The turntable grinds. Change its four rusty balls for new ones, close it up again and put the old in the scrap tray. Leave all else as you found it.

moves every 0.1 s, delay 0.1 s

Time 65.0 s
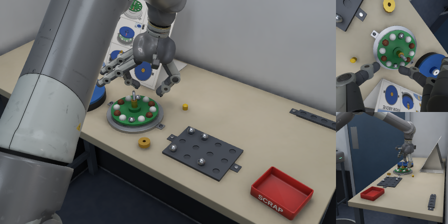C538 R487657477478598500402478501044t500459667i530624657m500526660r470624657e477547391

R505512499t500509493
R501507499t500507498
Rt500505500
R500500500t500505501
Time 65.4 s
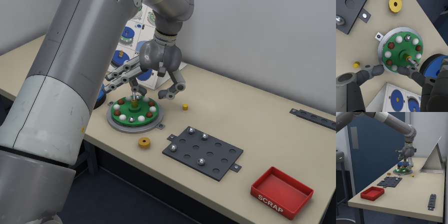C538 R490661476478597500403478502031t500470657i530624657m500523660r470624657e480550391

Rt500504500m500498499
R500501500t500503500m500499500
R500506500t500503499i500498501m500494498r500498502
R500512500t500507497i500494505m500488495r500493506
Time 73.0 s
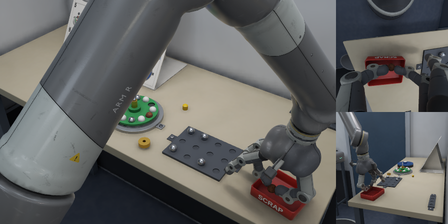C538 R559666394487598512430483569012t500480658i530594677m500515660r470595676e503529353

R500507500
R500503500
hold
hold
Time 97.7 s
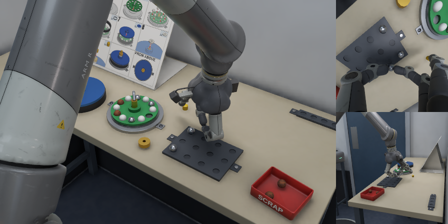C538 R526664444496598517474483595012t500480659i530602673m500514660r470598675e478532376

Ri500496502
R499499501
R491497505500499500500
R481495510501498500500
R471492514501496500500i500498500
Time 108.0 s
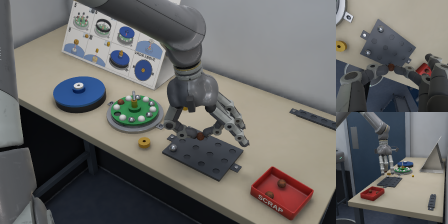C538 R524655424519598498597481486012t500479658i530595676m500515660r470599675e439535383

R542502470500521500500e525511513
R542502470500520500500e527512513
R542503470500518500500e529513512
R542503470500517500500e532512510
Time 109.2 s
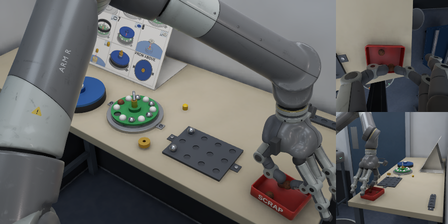C538 R567661393513598488570482431012t500479658i530595676m500515660r470599675e471548393

hold
R500506499
R501512497
R501513497
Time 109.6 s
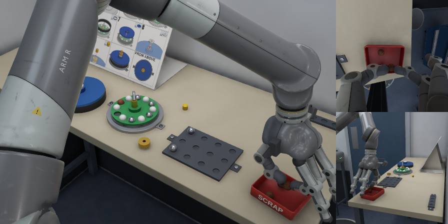C538 R567662392513598488570482431012t500479658i530595676m500515660r470599675e471549393

R501510499
R500508500
R500506500
R500504499
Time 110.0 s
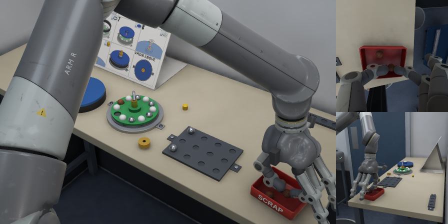C538 R568667392513598488570482431012t500479658i530595676m500515660r470599675e473551394

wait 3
R500500501t500503499m500495498
Rt500501500m500499500
R500501500t500498500m500502500
Rt500497500m500503500
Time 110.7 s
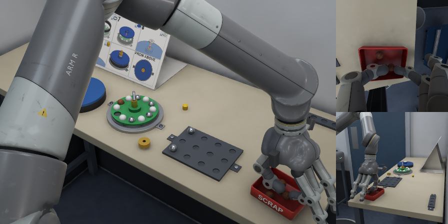C538 R568668392513598488570482431013t500479658i530595676m500515660r470599675e473551395

R500502500t500494500i500505497m500508500r500505497
R500501500i500516492m500508500r500514491
R499495500i500517491r500515491
R498489501i500519488r500515490
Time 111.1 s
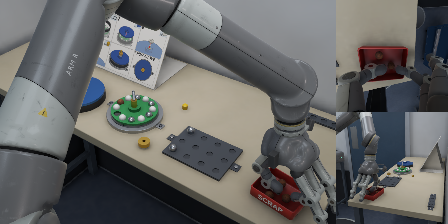C538 R568669392513598488570482431023t500475658i530601673m500521660r470604672e473552395

R495487503i500514489r500512490
R491487506i500511491
R482488512500499501500r500505496
R473490517r500508493
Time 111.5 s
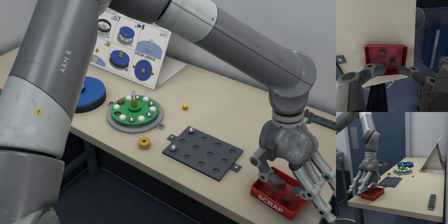C538 R565664393513598488570482431028t500473658i530621660m500524660r470618662e470549393

R465494522500499500500i500502499e468496502
R461497526500498500500r500504496e464498502
R459499528
R459499527500498500500
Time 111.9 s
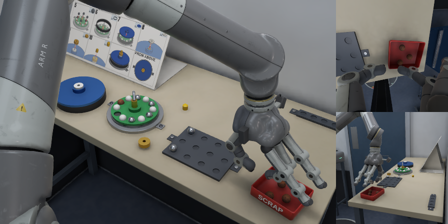C538 R551661403513598489571483432028t500473658i530625657m500524660r470625657e456546393

R459499527500497500500
R458499527500497501500
R459499527500498501500
R460500527500498501500
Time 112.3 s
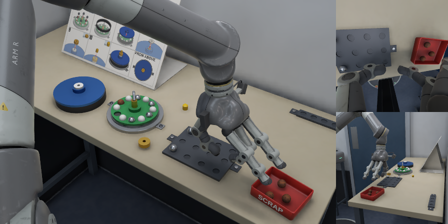C538 R532660415514598489574483435028t500473658i530625657m500524660r470625657e441545392

R459500527499497501500e471506498
R461500526
R466502523500499500500
R473505518
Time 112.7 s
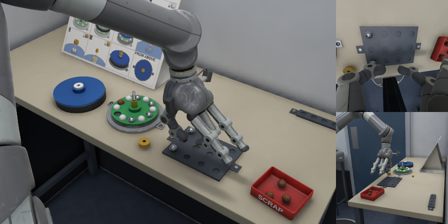C538 R514660427514598489576482437028t500473658i530625657m500524660r470625657e429547391

R482508511500499501500
R491509506
R497505503
R499501501501500500500
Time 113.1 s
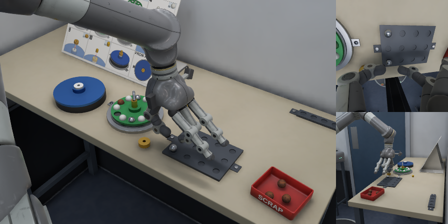C538 R506663433514598489577482438028t500473658i530625657m500524660r470625657e424550391

hold
hold
R501507499
R500513499
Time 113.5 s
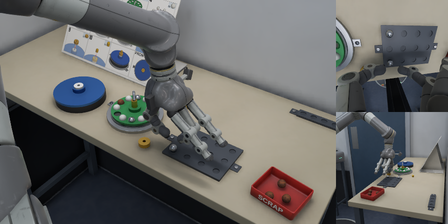C538 R506663433514598489577483438028t500473658i530625657m500524660r470625657e424550391

R500514499
R499512499
R499509499
R500506499
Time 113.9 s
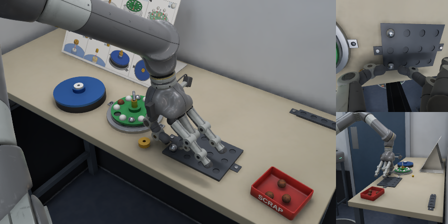C538 R505669433514599489577483438028t500473658i530625657m500524660r470625657e424553393

R500504499
hold
hold
hold
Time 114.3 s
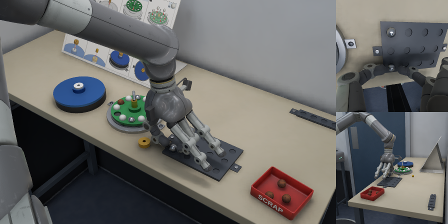C538 R505671432514599490577483438028t500473658i530625657m500524660r470625657e424553393

Rt500505500m500495500
hold
Rt500505500m500495500
Rt500504500m500494500
Rt500503500m500495500
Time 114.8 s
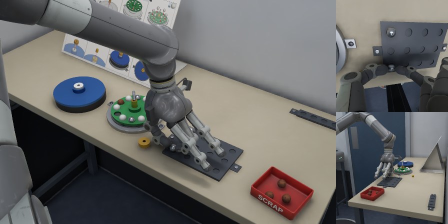C538 R505671432514599490577483438018t500478658i530625657m500519660r470625657e424553393

Rt500503500m500495500
Rt500504500m500499500
Rt500501499i500499501m500497498r500499501
Rt500501498i500496503m500495497r500495505
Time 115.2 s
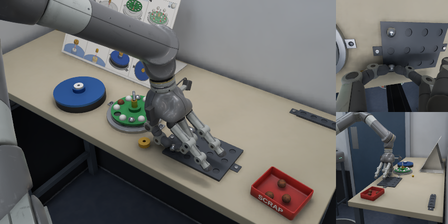C538 R505671432514599490577483438013t500480659i530625657m500516661r470625657e424553393

Ri500494505r500493506
Rt500503498i500493506m500493497r500493506
Rt500504498i500492506m500493497r500493505
Rt500505498i500492506m500493497r500492506
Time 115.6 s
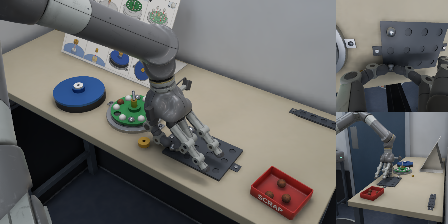C538 R505671432514599490577483438013t500479658i530618662m500515660r470618663e424553393

Rt500506497i500492505m500492496r500492506
Ri500492505m500491496r500492505
R500498500i500492505r500492505
R500494500i500492505r500493504
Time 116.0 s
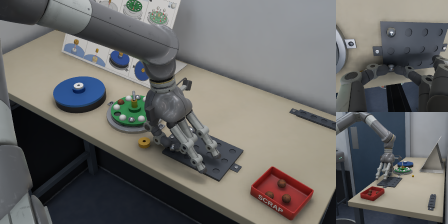C538 R505671432514599490577483438012t500479658i530608669m500515660r470608670e424553393

R500490500i500492505r500493504
R500489500
R501488500i500496502r500495502
R501487500
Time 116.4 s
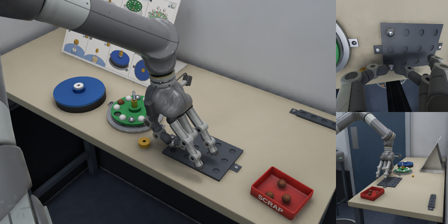C538 R505667432514599490577483438012t500479658i530600675m500515660r470601674e424551392

R500490500r500496502
Ri500498500r500496502
R500499500
Ri500497501
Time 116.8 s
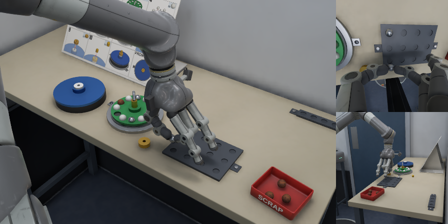C538 R505664432514599490577483438012t500479658i530596675m500515660r470596676e424549390

hold
R495499504500498500500
R486497512499495500500
R475495521499491499500
R468495527499486499500e482503493
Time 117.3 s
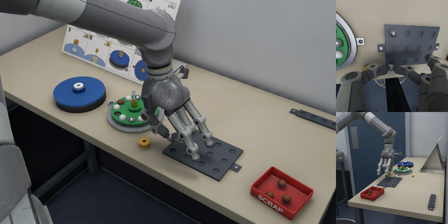C538 R503663435514598490579483441012t500479658i530594676m500515660r470595677e422549390

R462494531499481499500e481502492
R460493533499477498500e483500491
R459493534500476498500e485499492
R460493534500477499500e487501494
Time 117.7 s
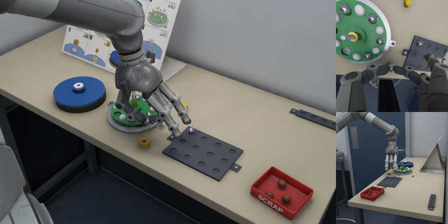C538 R487660448519598493592480465012t500479658i530594676m500515660r470594677e414550387

R464496531500481499500e490503497
R469499526500486499500
R477503519501491500500
R487507512501496500500
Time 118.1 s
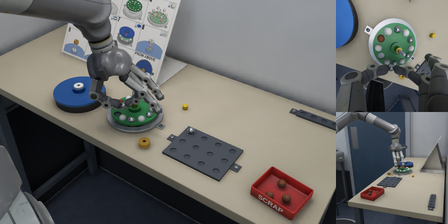C538 R471658462523597498597477494012t500479658i530594676m500515661r470594677e410552385

R494507506500498500500
hold
hold
hold
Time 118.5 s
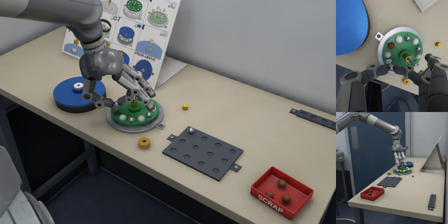C538 R467661466523597499597477498012t500479658i530594676m500515661r470594677e409554386

hold
R500506500
R500511500
R501512500
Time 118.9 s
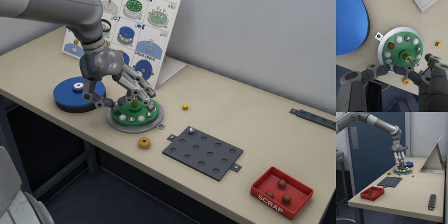C538 R467662466523597499597477498012t500479658i530594676m500515661r470594677e409554386

R501510500501500500500
R500508499
R499505499
R500503500
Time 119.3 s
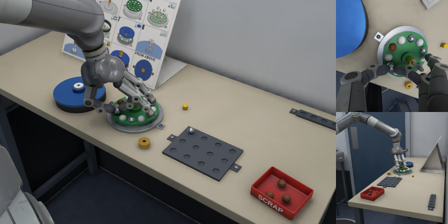C538 R467666466523597500597477498012t500479658i530594676m500515661r470594677e409556388

hold
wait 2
Rt500503499m500495498
R500501500t500501500m500499500
Rt500498500m500502500
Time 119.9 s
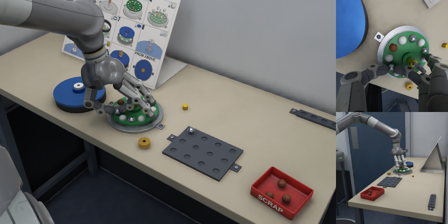C538 R467667466523597500597477498012t500479658i530594676m500515661r470594677e409556388

R500501500t500497500m500503500
R500501499t500495500m500505500
Rt500494501i500509496m500507500r500509496
R500496500t500494500i500517491r500517491
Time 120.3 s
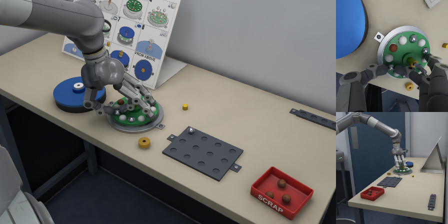C538 R467668466523597500597477498017t500477658i530594676m500517661r470594677e409557388

R500489500500501500500i500517490r500522486
R500482500500507500500i500516489r500519487
R500478501500515500500t500502500i500514489r500513490
R501476504500527500500t500503500i500511492m500500499r500507494
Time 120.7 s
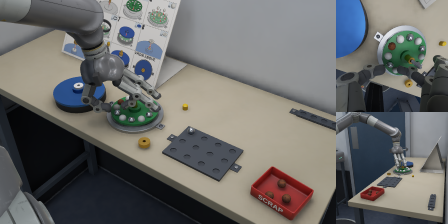C538 R467663466523597499597477493028t500472658i530613666m500523661r470616664e408555387

R501476508499536500500i500507495r500503497
R502486516499540501500t500502500r500505496
R503498522500540501500i500501499r500503497e519535528
R504509524499537500500r500504496
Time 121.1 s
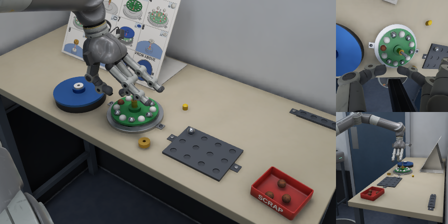C538 R467654469519597489582478447025t500475658i530624657m500522660r470621660e411561392

R503515522499532500500r500502498
R502516514500521501500i500502498
R502513506501510501500
R501507501
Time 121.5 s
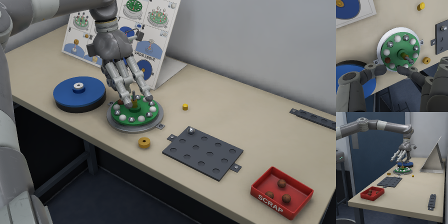C538 R468659478512597480549477416025t500475658i530623659m500522660r470625657e420576402

R500502500
R500500500
hold
R500501500
R500506500
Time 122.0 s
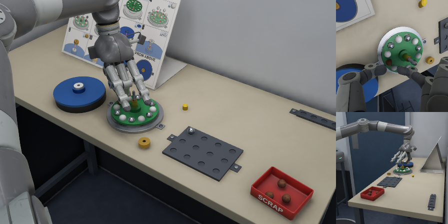C538 R468661478511597481547478414024t500475658i530623659m500522660r470625656e421577403

R500512500
R500514500
R500513500
R499509500
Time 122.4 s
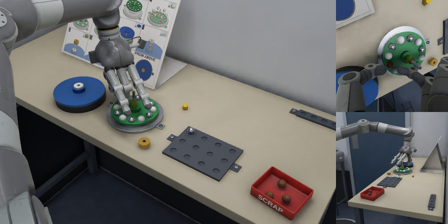C538 R468665478511597480547478415024t500475658i530623659m500522660r470625656e421579403

R499507500
hold
hold
R501500500
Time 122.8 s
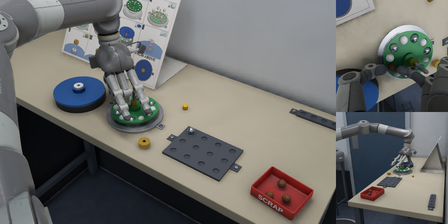C538 R468668478511597480547478414024t500475658i530623659m500522660r470625656e421581403

hold
hold
hold
Rt500505500i500502498m500495500
